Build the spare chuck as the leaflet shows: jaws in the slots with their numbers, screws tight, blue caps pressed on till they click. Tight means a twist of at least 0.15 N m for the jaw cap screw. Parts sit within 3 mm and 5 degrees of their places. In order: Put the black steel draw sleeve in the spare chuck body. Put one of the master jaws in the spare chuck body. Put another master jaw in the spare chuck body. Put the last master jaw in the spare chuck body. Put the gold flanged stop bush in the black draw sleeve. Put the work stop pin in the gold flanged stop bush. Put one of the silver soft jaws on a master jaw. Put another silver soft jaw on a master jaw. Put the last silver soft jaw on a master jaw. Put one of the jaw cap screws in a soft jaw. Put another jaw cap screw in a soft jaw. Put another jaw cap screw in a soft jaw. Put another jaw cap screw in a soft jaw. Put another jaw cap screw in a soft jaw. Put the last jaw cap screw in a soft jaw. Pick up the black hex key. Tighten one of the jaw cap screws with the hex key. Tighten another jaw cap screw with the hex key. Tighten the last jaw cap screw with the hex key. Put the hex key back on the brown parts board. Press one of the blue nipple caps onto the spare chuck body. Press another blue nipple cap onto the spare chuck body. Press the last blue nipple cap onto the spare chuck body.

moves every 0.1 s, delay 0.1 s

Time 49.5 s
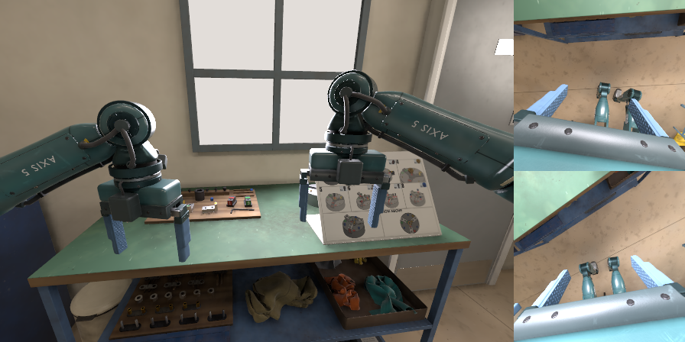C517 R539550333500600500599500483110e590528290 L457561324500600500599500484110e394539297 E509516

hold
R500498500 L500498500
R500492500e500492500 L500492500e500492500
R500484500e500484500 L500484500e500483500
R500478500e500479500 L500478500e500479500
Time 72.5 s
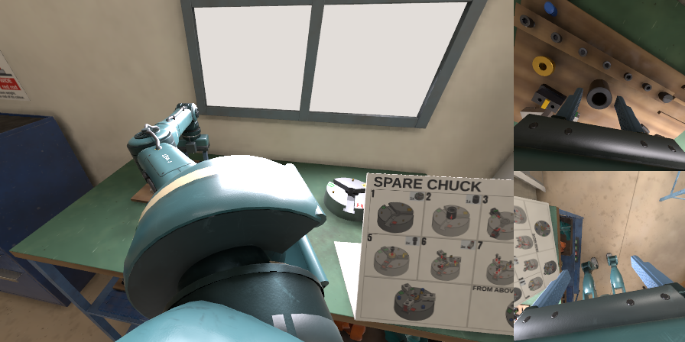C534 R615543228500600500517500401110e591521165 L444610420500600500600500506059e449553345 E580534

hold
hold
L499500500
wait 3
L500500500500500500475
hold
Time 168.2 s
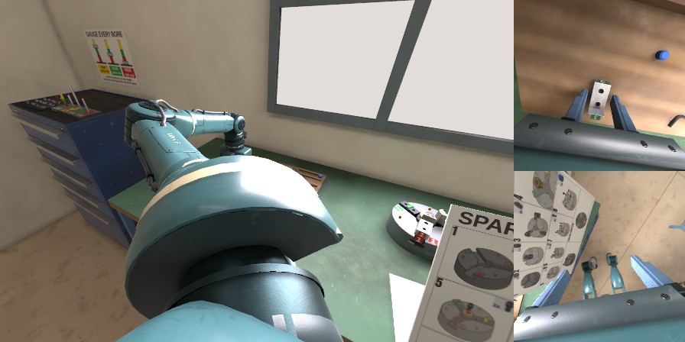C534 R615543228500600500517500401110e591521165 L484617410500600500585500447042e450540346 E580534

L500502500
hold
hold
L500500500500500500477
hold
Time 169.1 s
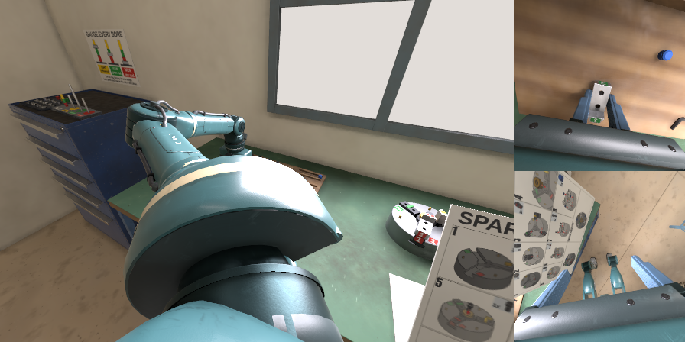C534 R615543228500600500517500401110e591521165 L484618410500600500585500447028e450540346 E580534

L502482499
L513471495500498500500
L526466490500495500500
L541476484500492500500
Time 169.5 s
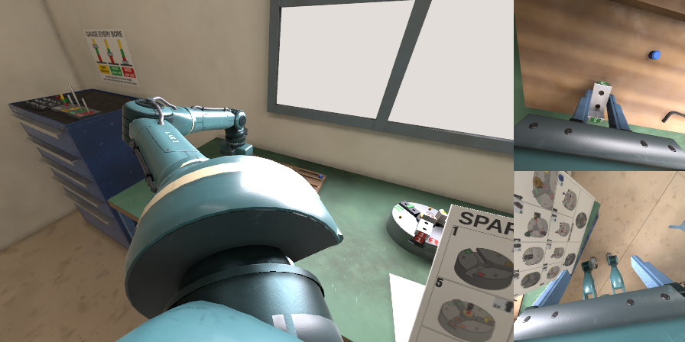C534 R615542228500600500517500401110e591521165 L488609408500600500586500449028e449536345 E580534

L552490479500490500500e512499509
L558496478500490500500e517505513
L559496478499490500500
L558496478499489499500
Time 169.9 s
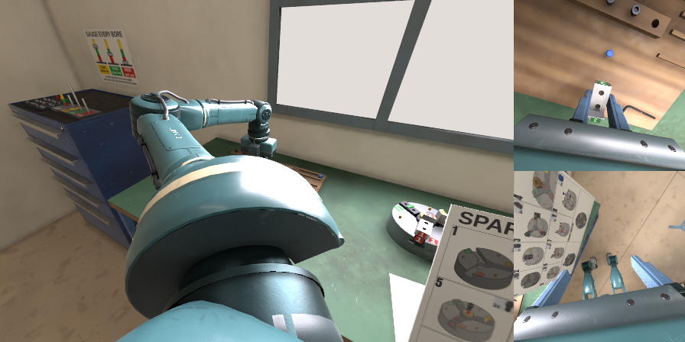C534 R615543228500600500517500401110e591521165 L514604398499600500593501464028e456538350 E580534

L557497477500489500500
L558497478500489500500
L558497478500489500500
L557497478500489499500
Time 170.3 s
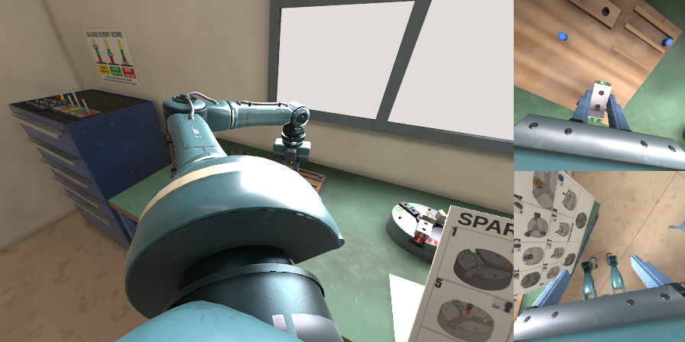C534 R615543228500600500517500401110e591521165 L539603388499600500598501480028e471540358 E580534

L557496478500489499500
L558496477499489500500
L558496478500490500500
L558496478500490500500
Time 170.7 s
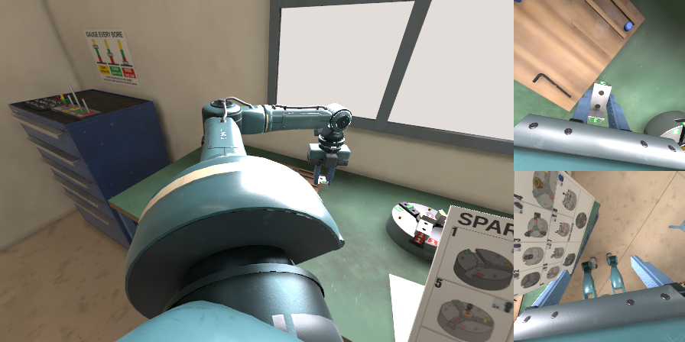C534 R615543228500600500517500401110e591521165 L561602379499600500600501495028e491545362 E580534

L557496478500489500500
L557497478500489499500e554505496
L557497478500490499500e555502491
L558495478500490499500
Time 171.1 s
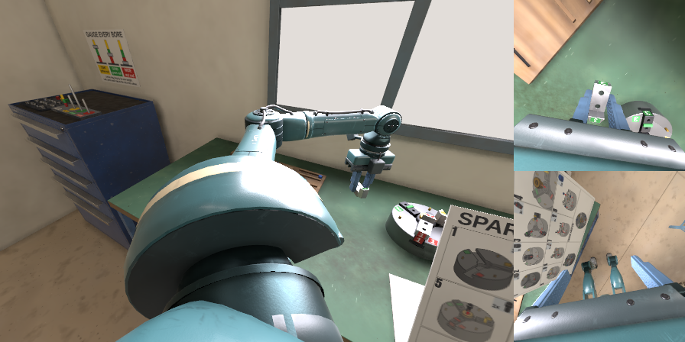C534 R615542228500600500517500401110e591521165 L587601369499600499599501511028e515547360 E580534

L557496478500489500500
L550497480500491500500
L539499485501493499500
L524502491501495499500
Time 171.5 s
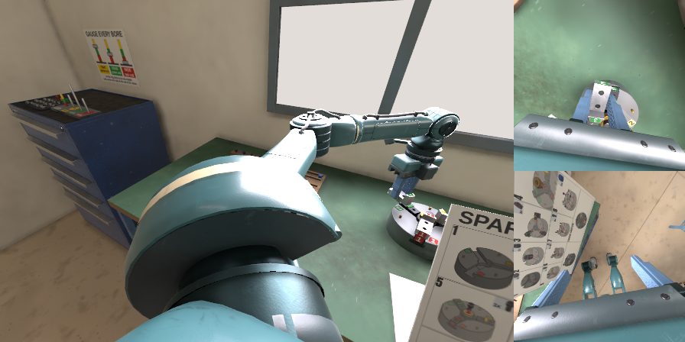C534 R615542228500600500517500401110e590520166 L610600360498600499597502526028e537548351 E580534

L510505497
L503505500
hold
hold
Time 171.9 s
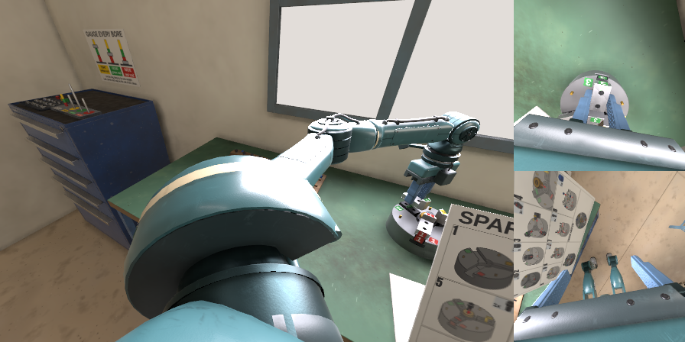C534 R615542228500600500517500401110e591520165 L615601358499600500596501529028e540549349 E580534

hold
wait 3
L500501500
L500504500
L500506500
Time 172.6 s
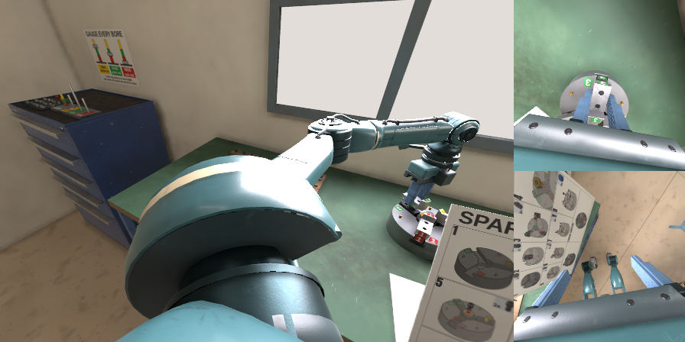C534 R615542228500600500517500401110e591520166 L614602358499600500596501529028e540549349 E580534

L500506500
L500506500
L500505500
L500503500
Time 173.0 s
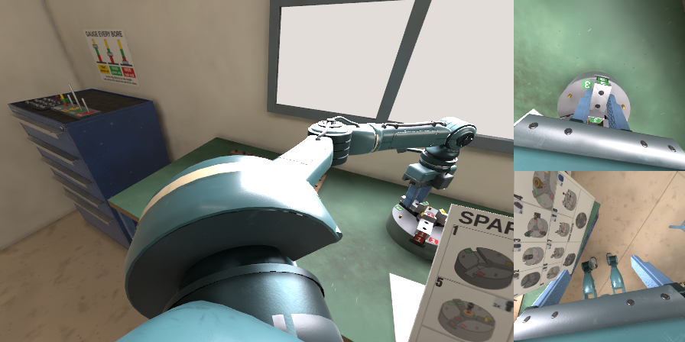C534 R615542228500600500517500401110e591520165 L614605359499600500596501529028e540550349 E580534

hold
hold
L500501500500500501514
L500501500500500501508
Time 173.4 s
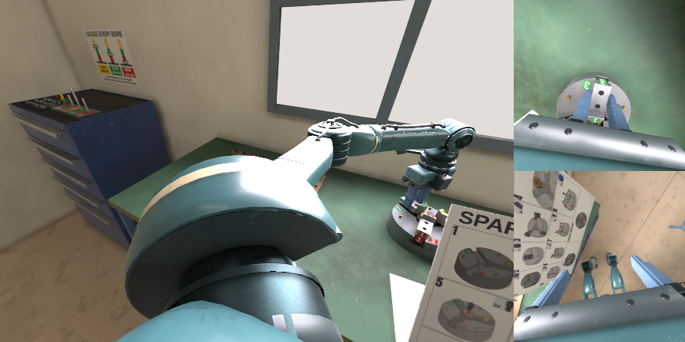C534 R615542228500600500517500401110e591521166 L615605359499600500596501529029e540550348 E580534

hold
hold
L500499500
L500492500
L500483500
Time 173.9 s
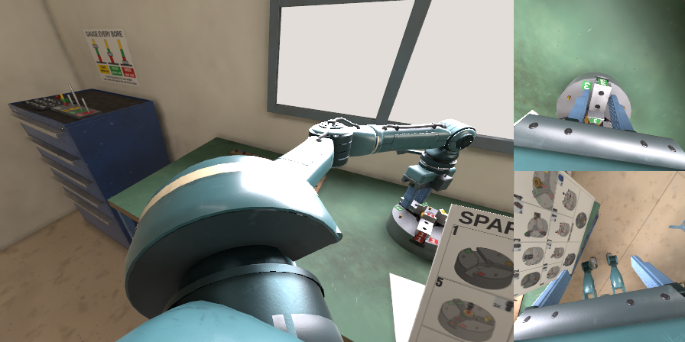C534 R615542228500600500517500401110e591520166 L614605359498600500596502529036e541550348 E580534

L499468500
L495458503500501500500
L481465515500505499500
L466482528500509500500e468491519
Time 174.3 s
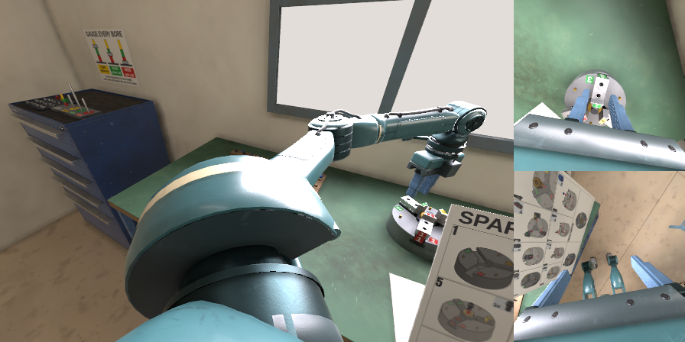C534 R615542228500600500517500401110e591521166 L613591360499600500596501527036e537545351 E580534

L457498536500511500500
L456507536500512500500
L455511537500512500500
L455510537500512500500
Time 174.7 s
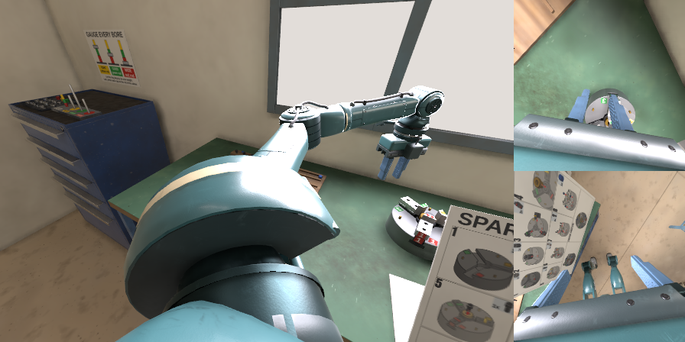C534 R615543228500600500517500401110e591521165 L595591375500600501599500510036e519545359 E580534

L454510537500512500500
L454510536500512501500
L455510537500512501500
L455511537500512500500
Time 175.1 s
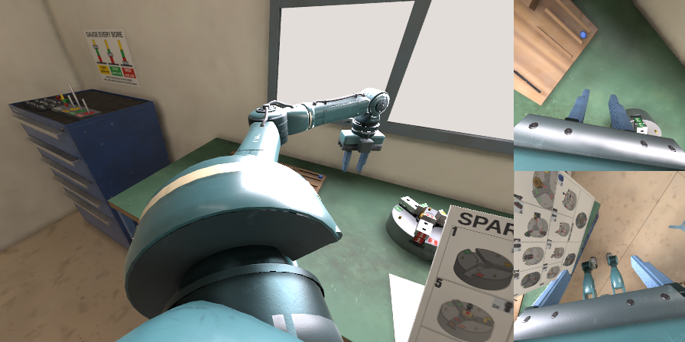C534 R615543228500600500517500401110e591521165 L572596394499600500599501489036e504546362 E580534

L455511537500512500500
L455510537500512500500
L455510537500512500500
L455510537500512500500
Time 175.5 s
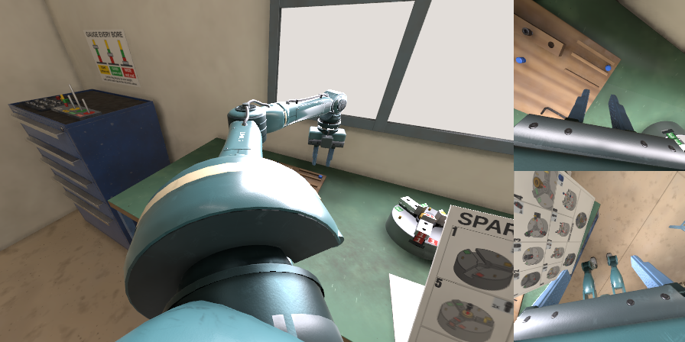C534 R615543228500600500517500401110e591521165 L555600408500600500596500474036e494545362 E580534

L455510537500512500500
L455510536501512500500
L458509534501511500500
L463508530501510501500
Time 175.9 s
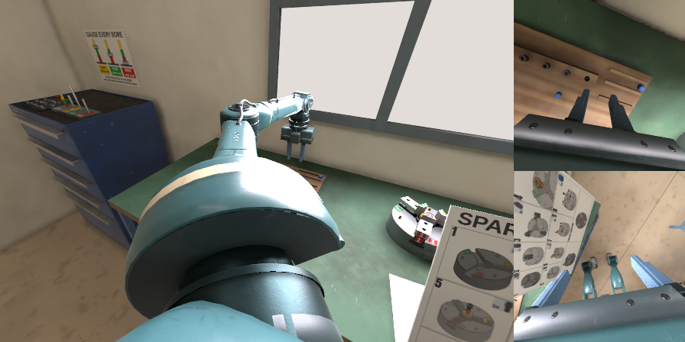C534 R615543228500600500517500401110e591521165 L535604424500600500590500457036e493546362 E580534

L476508521500507501500
L487508512500504500500
L495506505501502500500
L498504502
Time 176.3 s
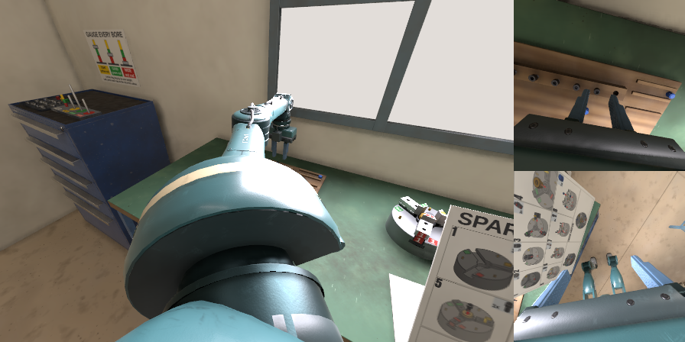C534 R615543228500600500517500401110e591521165 L525608432500600499586499449036e499548362 E580534

hold
hold
hold
hold
